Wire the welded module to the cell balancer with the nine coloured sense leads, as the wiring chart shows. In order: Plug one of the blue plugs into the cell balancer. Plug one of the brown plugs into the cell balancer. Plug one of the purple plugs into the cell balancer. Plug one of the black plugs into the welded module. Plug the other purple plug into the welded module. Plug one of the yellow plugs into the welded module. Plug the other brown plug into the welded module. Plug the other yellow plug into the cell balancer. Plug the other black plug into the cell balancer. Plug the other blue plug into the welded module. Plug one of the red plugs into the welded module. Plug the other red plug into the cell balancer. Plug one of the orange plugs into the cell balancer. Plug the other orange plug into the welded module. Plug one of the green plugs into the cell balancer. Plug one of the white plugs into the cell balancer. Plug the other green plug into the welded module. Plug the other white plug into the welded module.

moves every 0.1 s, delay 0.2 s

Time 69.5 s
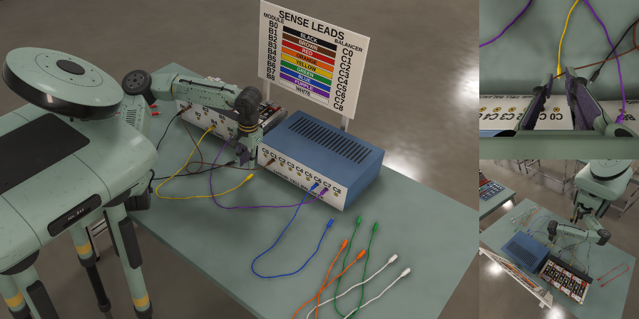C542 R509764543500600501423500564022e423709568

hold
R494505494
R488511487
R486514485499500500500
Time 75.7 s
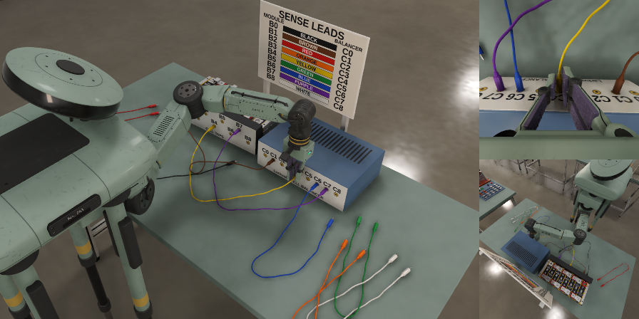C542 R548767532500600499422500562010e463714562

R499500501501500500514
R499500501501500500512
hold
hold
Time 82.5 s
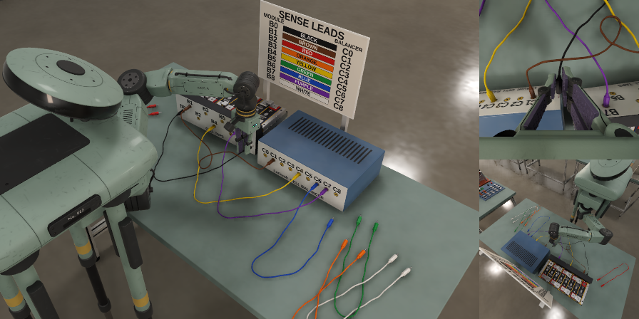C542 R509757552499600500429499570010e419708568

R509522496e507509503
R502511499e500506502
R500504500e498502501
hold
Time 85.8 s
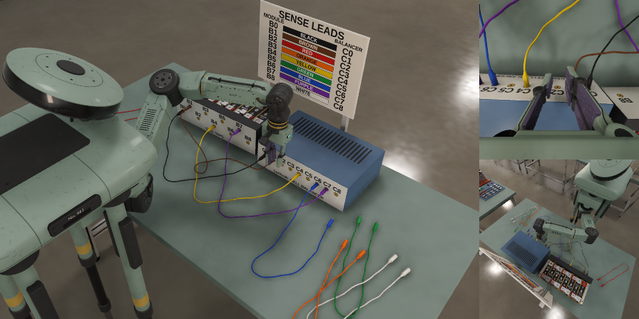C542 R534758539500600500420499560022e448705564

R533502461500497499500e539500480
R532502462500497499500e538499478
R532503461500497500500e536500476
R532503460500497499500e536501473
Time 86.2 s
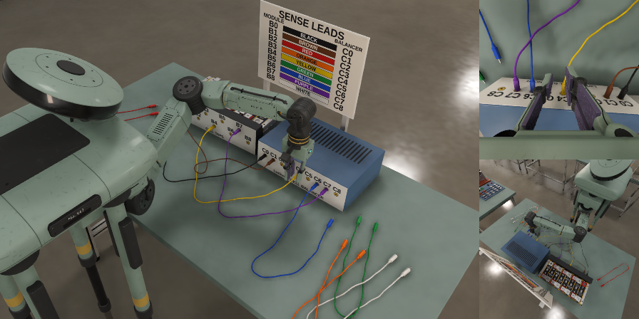C542 R548759522500600500417500556022e466708558

R532504460500497499500e537503470
R531506462500497499500e533504470
R529512464500498499500e531507471
R522516473500498499500e523509478
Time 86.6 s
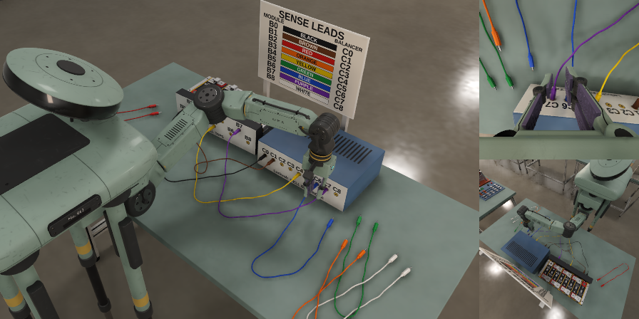C542 R564761503499600500415499552022e487709543

R513517485
R507514493500500499500
hold
hold
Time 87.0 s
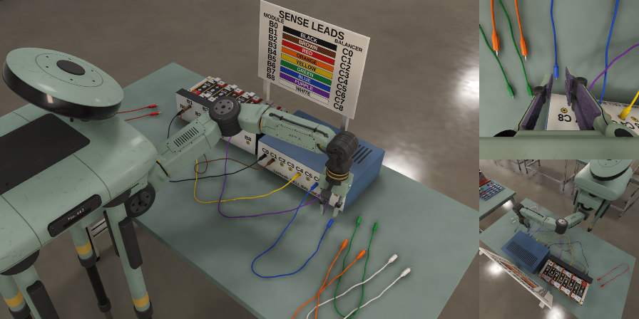C542 R573767493500600501413499550022e494713536

hold
hold
R500515500
R499530499499499500500
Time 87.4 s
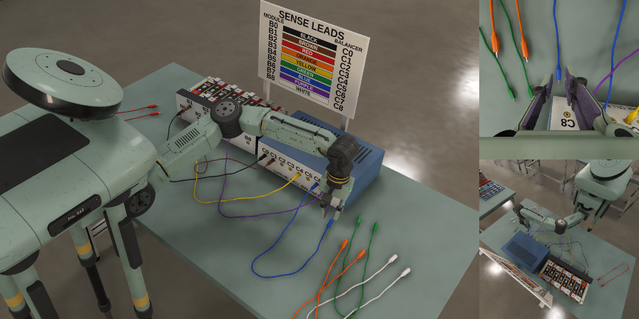C542 R573768493500600501414500550022e494713536

R500533500e501514505
R500525500
R500513499
R500505500
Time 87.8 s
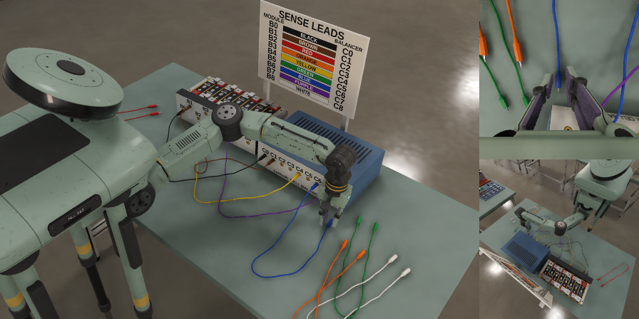C542 R573779493500600500413500550022e495718538

hold
R500503500500500500490
R500503500500500500490
R500503500500500500490
R500503500500500500480
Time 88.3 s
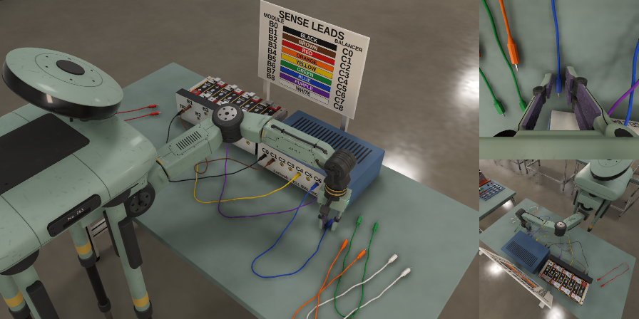C542 R573780492500600500413500550022e495719538

hold
hold
hold
hold
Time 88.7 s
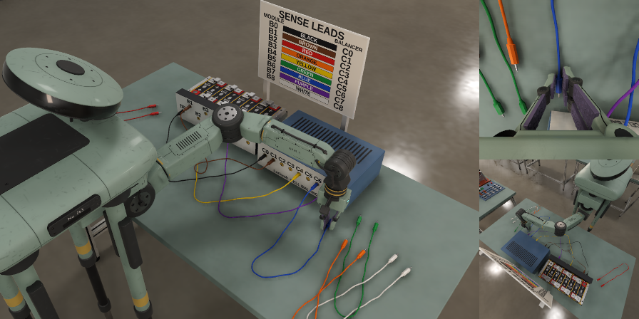C542 R573780492500600500413500550011e495719538

hold
hold
hold
hold
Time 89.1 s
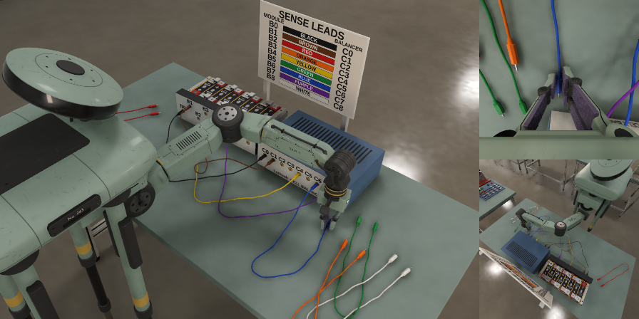C542 R573780492500600500413500550010e495719538

R498496496
R496489492
R496475493
R494465498e495483499
R482461503e486477507
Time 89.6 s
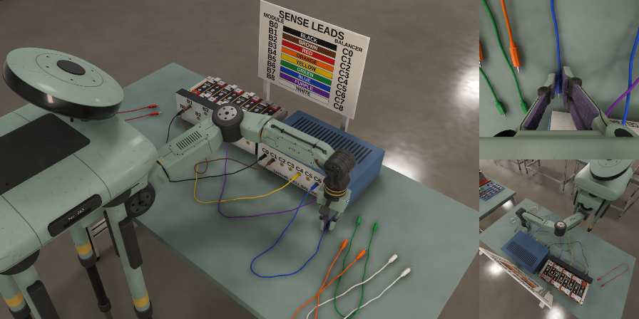C542 R572777490500600500413500550010e494717537

R468465507e476477517
R456476513e467483527
R450488519499501501500e461489533
R451495526e458494534
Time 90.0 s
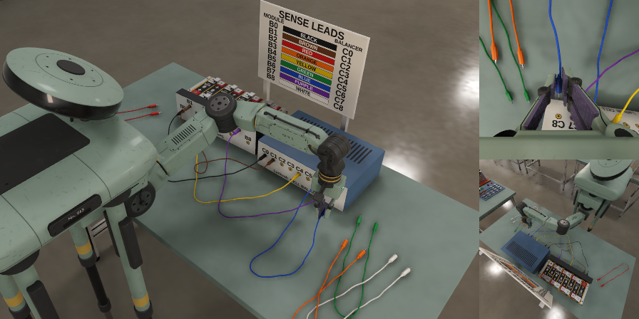C542 R562762492501600500413501550010e485708544

R453496531499501502500e456497531
R454496534500502502500e454499529
R455496535500502501500e451499526
R456496537
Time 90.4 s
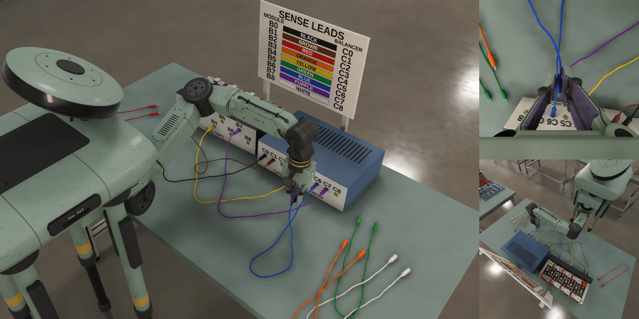C542 R541759503501600500414501551010e465706557

R457496538500501501500
R459495539500502501500
R462496539e450506513
R463496543500501502500e449506510
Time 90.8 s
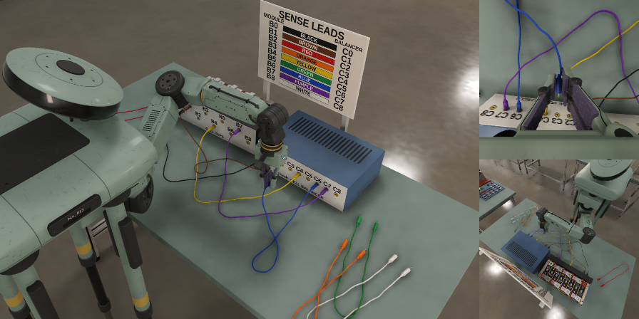C542 R524758516501600500415501553010e448707565

R465496544500502502500e452509507
R467496547e453511505
R470496549500501500500
R473495552500501500500e461510500
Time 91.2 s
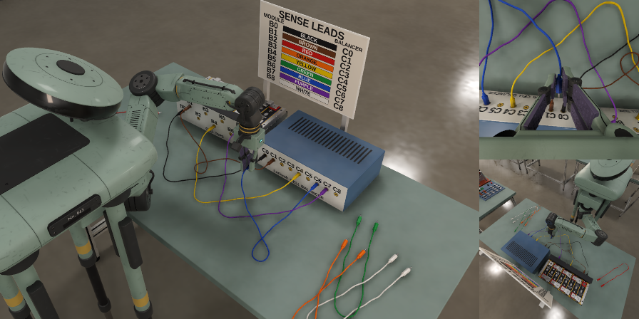C542 R506755536500600499416501555010e421711569

R476495552e465494493
R479496553501502501500e471492492
R482498554e479501496
R484505553e485511500
